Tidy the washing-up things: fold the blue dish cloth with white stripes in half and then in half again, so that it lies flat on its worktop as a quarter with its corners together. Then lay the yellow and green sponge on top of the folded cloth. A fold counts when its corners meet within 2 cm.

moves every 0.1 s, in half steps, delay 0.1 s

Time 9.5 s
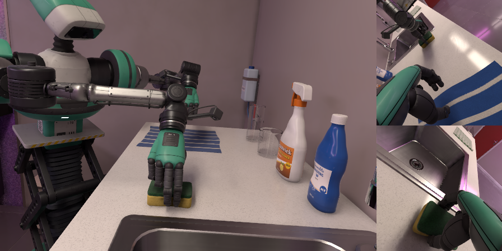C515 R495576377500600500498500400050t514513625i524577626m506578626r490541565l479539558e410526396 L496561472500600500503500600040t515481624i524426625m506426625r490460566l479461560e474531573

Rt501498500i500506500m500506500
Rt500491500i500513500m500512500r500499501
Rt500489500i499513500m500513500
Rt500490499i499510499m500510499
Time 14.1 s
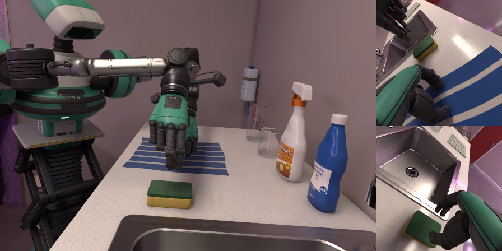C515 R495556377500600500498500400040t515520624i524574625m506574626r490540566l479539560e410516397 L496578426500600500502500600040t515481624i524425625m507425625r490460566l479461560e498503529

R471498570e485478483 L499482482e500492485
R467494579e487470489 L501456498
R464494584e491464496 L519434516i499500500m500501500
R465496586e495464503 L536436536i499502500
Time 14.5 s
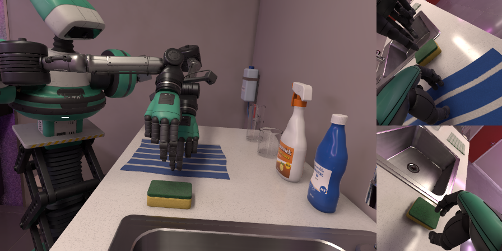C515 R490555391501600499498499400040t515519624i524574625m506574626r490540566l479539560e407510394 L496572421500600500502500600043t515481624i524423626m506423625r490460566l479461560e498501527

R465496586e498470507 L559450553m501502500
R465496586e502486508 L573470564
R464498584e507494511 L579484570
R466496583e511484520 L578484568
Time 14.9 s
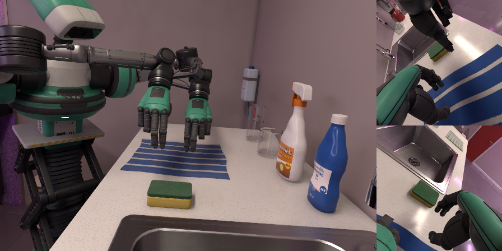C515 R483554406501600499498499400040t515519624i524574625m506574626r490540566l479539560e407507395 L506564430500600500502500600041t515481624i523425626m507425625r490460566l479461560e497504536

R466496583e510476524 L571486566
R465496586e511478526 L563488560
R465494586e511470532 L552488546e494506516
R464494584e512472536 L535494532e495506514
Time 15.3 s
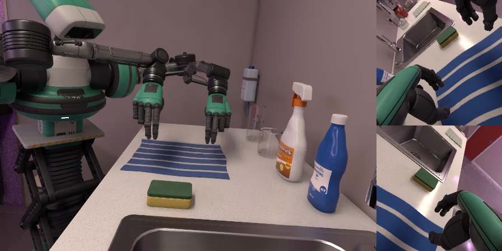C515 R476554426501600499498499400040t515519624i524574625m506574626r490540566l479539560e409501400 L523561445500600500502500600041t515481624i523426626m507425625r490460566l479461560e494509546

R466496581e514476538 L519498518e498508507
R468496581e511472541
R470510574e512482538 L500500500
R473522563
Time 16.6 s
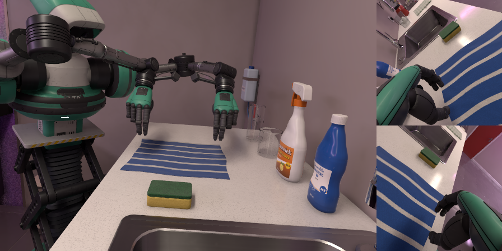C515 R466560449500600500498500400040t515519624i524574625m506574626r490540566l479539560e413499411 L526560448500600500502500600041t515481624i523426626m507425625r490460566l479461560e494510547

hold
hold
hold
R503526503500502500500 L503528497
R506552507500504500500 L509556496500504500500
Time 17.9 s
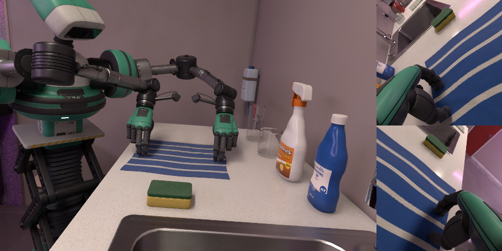C515 R467577448500600500496500400040t515519624i524574625m506574625r490540566l479539560e416513409 L528578447500600500504500600041t514481624i523426625m507425625r490460566l479461560e496511544

Rm500501500 Lt501499500
Lm499500500
Rt500504500i500498500m500498500 Lt501498500i501503500m500503500
Rt500505500i500496500m500496500 L500506500t500495500i500505500m500505500
R499506498m500496500e501516498
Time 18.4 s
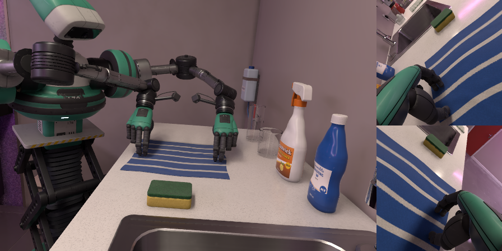C515 R467577447500600500496500400037t515520624i524573625m506572625r490540566l479539560e416513409 L528578447500600499505501600037t515480624i524428625m507428625r490460566l479461560e496512544

Rt500505500i500496500m500495500 L500504500i500505500m500505500
Ri500496500m500496500 Lt500496500i500505500m500505500
R500506500t500505500i500496500m500496500 Lt500496500i500505500m500505500
Rt501505500i500496500m500495500 Lt500496500i500505500m500505500
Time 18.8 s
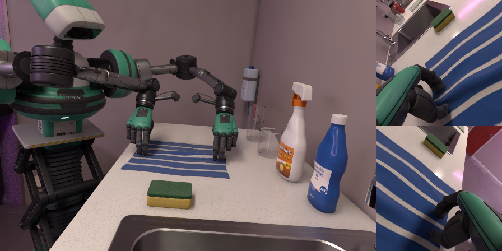C515 R467577447501600500496500400030t514523624i524568625m506567625r490540566l479539560e416515408 L528578447500600500505500600027t515476624i524433626m507434625r490460566l479461560e496512544

Rt501505500i500496500 Lt500496500i500505500m500505500
Rt500505500i500496500m500495500 Lt500495500i500505500m500505500
Rt500506500i500496500m500495500 Lt500495500i500506500m500505500
Rt500506500i500496500m500495500 Lt500495500i500506500m500505500
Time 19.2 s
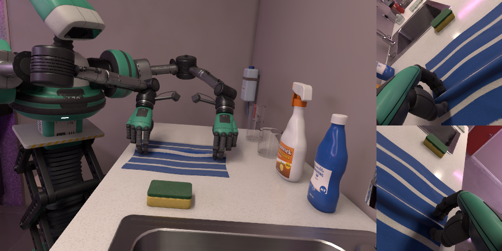C515 R467577448501600500496500400021t515527625i524563625m506561625r490540566l479539560e416515408 L528578447500600500505500600016t515471624i524439626m507440625r490460566l479461560e496512544

Rt500506500i500496500m500495500 Lt500495500i500506500m500505500
Rt501506499i500496500m500495500 Lt500495500i500506500m500505500
Rt501507499i500496500m500495500 Lt500495500i500506500m500505500
Ri500496500m500495500 Lt500495500i500506500m500505500
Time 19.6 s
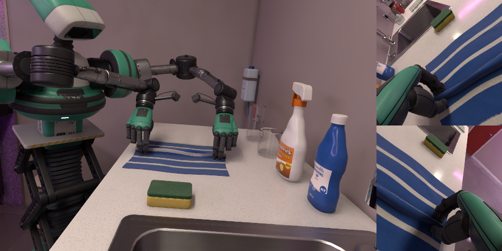C515 R467577447501600500496500400009t515533624i524558625m506555625r490540566l479539560e416515408 L528578447500600500505500600004t515465625i524447626m507446626r490460566l479461560e496512544

Rt500504500i500496500m500495500 Lt500495500i500506499m500506500
Rt500503500i500496500m500495500 Lt500495500i500505499m500506500
Rt500503500i500496500m500495500 Lt500494500
Rt500504500i500496500m500496500 L501506502t500495499m499502499
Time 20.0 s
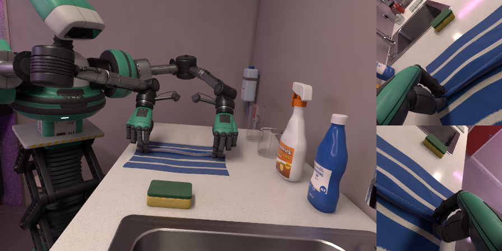C515 R467577447501600500495500400000t515536624i524554625m507550625r490540566l479539560e416515408 L528578447500600500505500600000t515463625i524451625m507451626r490460566l479461560e496512544

Rt500505500i500496500 Lt502481493i497509497m498509495r500500498l500500499
R500502500t500501500i500495500m500499500 L501504502t504467485i494515493m498516490r500500497l501500497
R500486500t500503499i499498500m499498499 L501486502t506459477i492520490m498521487
R500466500t501518494i497492497m498491495r500500498l500500499 L500466500i492519490r500500497l501499497
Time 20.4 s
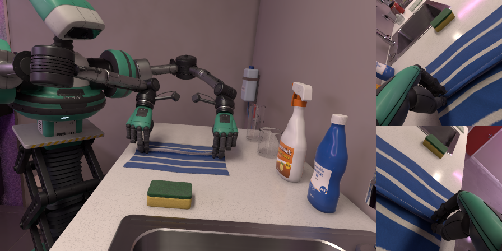C515 R467576447500600500496500400000t515536625i524549625m507549626r490540566l479539560e416515408 L528577447500600500505500600000t515461625i525452625m505452626r490460564l479461557e495512544

R501450502t503532486i495487494m498484491r500500497l500500497 L500448500r500500497l501500497
R498448501t505540478i494482490m498480487l501500497 L498446501t506459477
R498466501r500500497 L500464500r500500497l500500498
Ri497481490m498482488r500500497l501501498 Ll500500498
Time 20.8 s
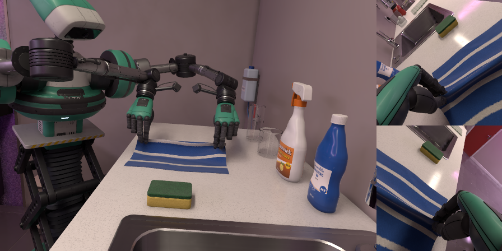C515 R467567447500600500496500400000t516539624i523550625m506547625r490540563l479539557e415510408 L528568447500600500505500600000t515461625i524452625m506452626r490460561l479461554e495510545

Ri495481490l501500498 Lr500499497l500500498
Rr500500497l500500498 L500502500l500499498
Rl500500498 Lr500499498
Rr500500497l500500498
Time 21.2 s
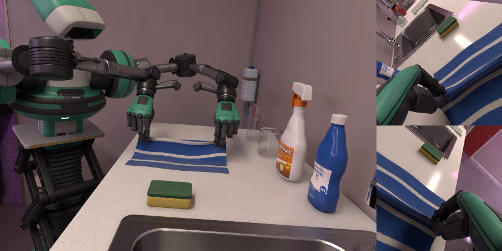C515 R467567447500600500496500400000t517539624i523551625m506546625r490540560l479540554e416510408 L528568447500600500505500600000t515461625i524452625m506452626r490459558l479460552e495510545

Rl500501498 Lr499499499l500499499
Rr500501498l500501498
Lr500499499l500499499
R499490502l500501499 L498490501r500498499
R496466507r499501499l500501499e495470505 L495466505
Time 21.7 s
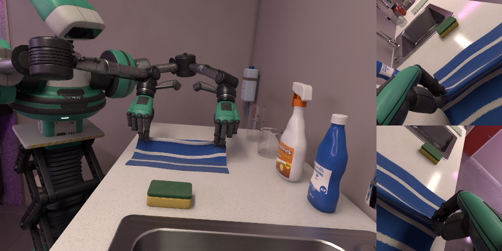C515 R467567447500600500496500400000t517539624i523551625m506546625r490541557l479541552e416510408 L528568447500600500505500600000t515461625i524452625m506452626r490458556l478459551e495509545

R491440513e493444514 L492440508
R488422518r499501499e486430518 L489420511
R487416520r500502499e482428519 L487414514
R489412520e480426526 L487412514
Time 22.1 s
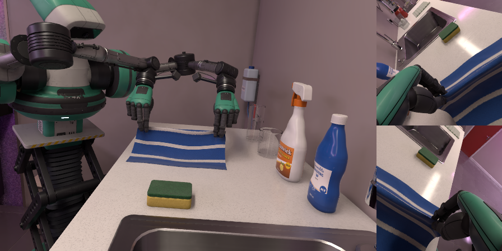C515 R466557450500600500496500400000t517539624i523551625m506546625r490542556l478542551e414501410 L526558448500600500505500600000t515461625i524452625m506452626r490457556l478458551e493508547

R490416511e475428523 L489416505
R489436489e470442504 L488438485
R490462461e463450487 L489462457
R492500438e465470468 L491498434
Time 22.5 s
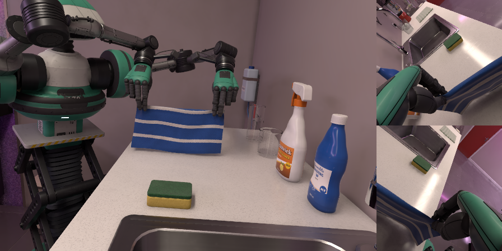C515 R464541452500600500496500400000t517539624i523551625m506546625r490543556l478542551e409487414 L524542449500600500505500600000t515461625i524452625m506452626r490457556l478458551e492504547

R495532427e474496455 L495534425
R497550426e480512449 L497552424
R498556430e486524448 L498558430
R497558433e486524454 L497560433
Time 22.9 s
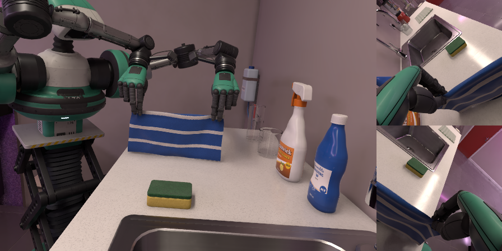C515 R462547436500600500496500400000t517539624i523551625m506546625r490543556l478542551e403486403 L523547434500600501505499600000t514461625i524452625m506452626r490457556l478458551e496499533

R497558433e481508466 L497558433
R497558433e482508470 L495560433
R497556433e483514467 L497558433
R497558433 L497560433
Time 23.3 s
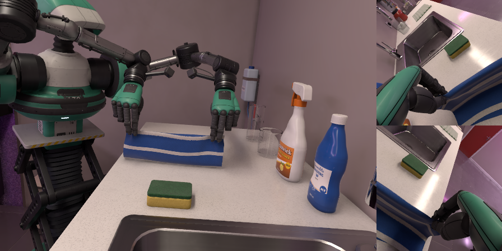C515 R462558423500600500496500400000t517539624i523551625m506546625r490543556l478542551e399489396 L522559420500600501505499600000t514461625i524452625m506452626r490457556l478458551e498500520

R497558435 L497558433
R496554437e483534461 L496556437
R495548443 L495550443
R497538457 L497538457
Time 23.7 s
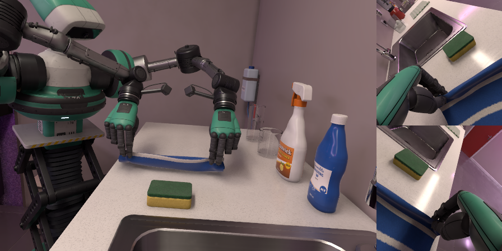C515 R461570409500600500496500400000t517539624i523551625m506546625r490543556l478542551e396495389 L522571407500600501505499600000t514461625i524452625m506452626r490457556l478458551e499505506

R499524471 L499524471
R499512488 L501510487
L499502496498500501500
hold
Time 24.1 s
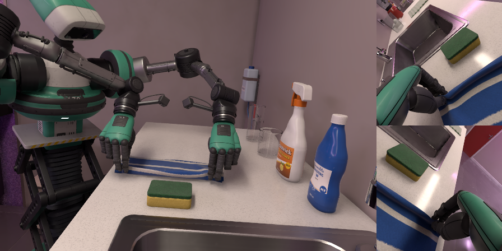C515 R461575404500600500496500400000t517539624i523551625m506546625r490543556l478542551e395496387 L521575402500600500505500600000t514461625i524452625m506452626r490457556l478458551e499507502

hold
hold
hold
hold
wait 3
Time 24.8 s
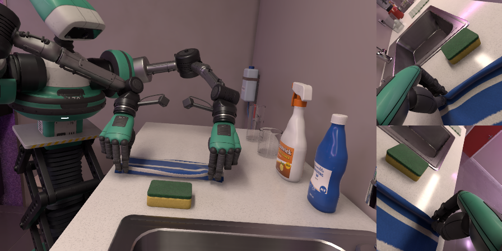C515 R461575404500600500496500400000t517539624i523551625m506546625r490543556l478542551e395496387 L521575402500600500505500600000t514461625i524452625m506453626r490457556l478458551e499507502

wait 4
Rt503533482i496484492m498486490r500500501l500500501 Lt505464481i494516492m498515489r500500501l500500501
R500498500t500513494i500500499m500503497r500499502 Lt503485493i499500499m500499497r500502503l501501503
Rt499488500i500516501m500520501r500499505l501498504 L500498500t501512500i500481501m500485499r500503506l501502507
R499498498t498479501i501520501m500524501r500498505l501497507 Lt500522500i501474501m500473501r500502508l500502504
Rt497473501i499519499m500524500r500499504 Lt500525500i499476499m500474500
Rt499485501i500513499m500513500 Lt500514500i499487499m500485500r500500504l500500502
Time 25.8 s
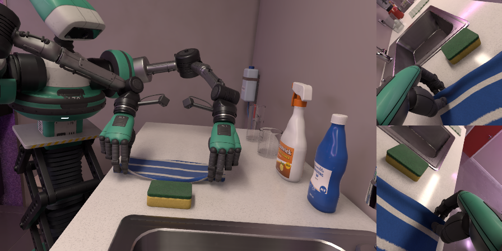C515 R461574404500600500496500400025t516527624i524567626m506567626r490541561l479539556e395496387 L521575402500600500505500600027t515474625i525432626m506433626r490460563l478461556e499507502

Rt500495500i500506499r500500502l500500502 Lt500504500i499497500m500497500
Rt500501500r500500502
Rr500500502 Lt500499500i500501500m500501500l500500502
Rt500501500r500500502
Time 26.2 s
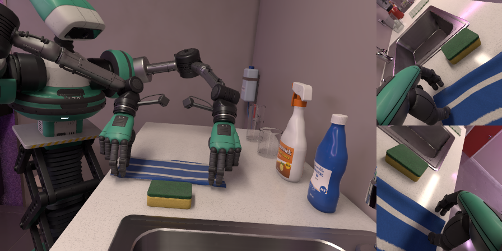C515 R461574404500600500496500400043t515518624i524575625m506576625r490541564l478539559e395496387 L521575402500600500505500600042t515482625i524425626m506425626r490460566l478461558e499507502

hold
R500498500r500499501 L500498500
R500496500r500499501 L499496498l501500500
R499492498 L499492496
R499478496 L498478494
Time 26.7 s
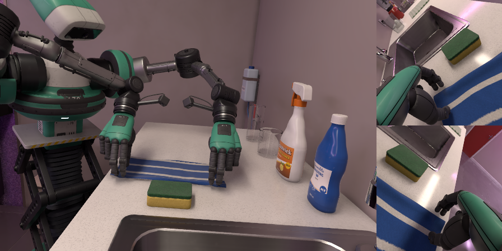C515 R461574404500600500496500400042t515519624i524575625m506576625r490540566l478539559e395496387 L521575401500600500505500600041t515482624i524425625m506425625r490460566l479461559e499506502

R498456494 L498456494
R501438496500492500500 L496438499500508500500
R505430497500480500500 L488428509500522500500
R510442499500464500500 L481442522500536500500
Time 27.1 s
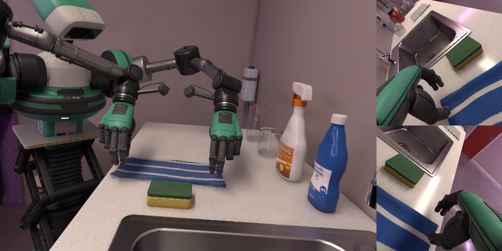C515 R461563403500600500502500400042t515519624i524575625m506576625r490540566l478539559e391491386 L520564401500600500511500599041t515482624i524425625m506425625r490460566l479461559e498504502

R515466502500452500500 L475466531500548500500
R518488506500446500500 L472488536500554500500
R518496506502444499500 L470496537500556500500
R518494506502444499500 L469496539502556499500
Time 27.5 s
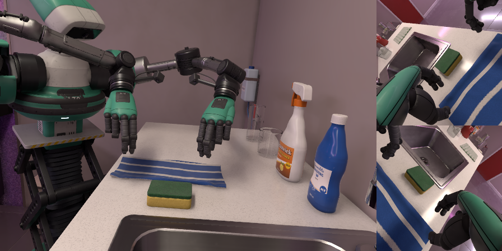C515 R465558403500600500537500407042t515519624i524575625m506576625r490540566l478539559e385490383 L515559408501600499545500589041t515482624i524425625m506425625r490460566l479461559e499506506

R516494506500444500500 L469496539502556501500
R516496506499444498500 L468498537501558502500
R516500504501444498500 L470500537501558502500
R517502502502444499500e472512480 L470502535502556501500
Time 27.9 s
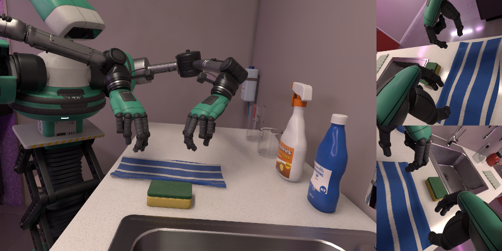C515 R468558405500600500570500429042t515519624i524575625m506576625r490540566l478539559e379492378 L509558415500600499576500565041t515482624i524425625m506425625r490460566l479461559e500508505

R517502502500444500500 L470504535502556499500
R517504502500444500500 L467506533500558500500
R517504502502444499500 L467506533501558502500
R516504500501446498500 L469506531502554501500e495488481
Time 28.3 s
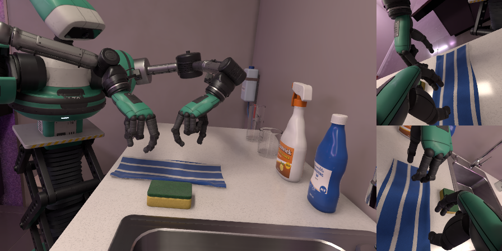C515 R472559405499600499592500461042t515519624i524575625m506576625r490540566l478539559e374496375 L503559422500600499595500530041t515482624i524425625m506425625r490460566l479461559e499509504

R515504500501450498500 L473506530502552499500e494484485
R513504501502456499500 L476504527502544499500
R511502501502466499500 L481504522502534499500
R506500500500480500500 L489502513502522499500
